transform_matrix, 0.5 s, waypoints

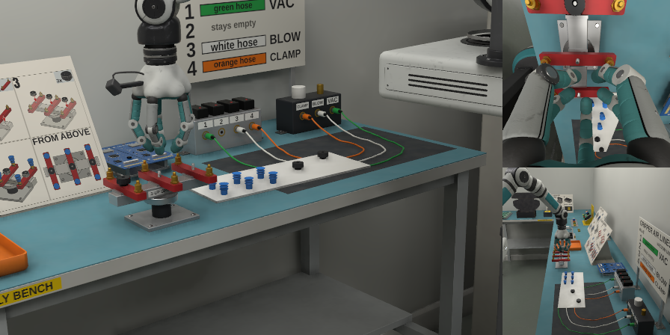R 495 421 1019, 0 1 -100, 52 -85 0, 33, tips 0 -25 147, 24 -7 147, 14 20 147, -14 20 147, -23 -8 147. Camera -722 1301 1399, 72 -64 -28, -67 -74 -3
matrix: 0.852 0.524 0.003 0.495 0.524 -0.852 0.005 0.421 0.006 -0.003 -1.000 1.019; gripper: 0.033; thumb: 0.000 -0.025 0.147; index: 0.024 -0.007 0.147; middle: 0.014 0.020 0.147; ring: -0.014 0.020 0.147; little: -0.023 -0.008 0.147

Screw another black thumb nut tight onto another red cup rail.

matrix: 0.191 0.982 0.005 0.503 0.982 -0.191 -0.001 0.290 -0.001 0.005 -1.000 1.018; gripper: 0.034; index: 0.024 -0.008 0.146; middle: 0.015 0.020 0.146; little: -0.023 -0.008 0.146
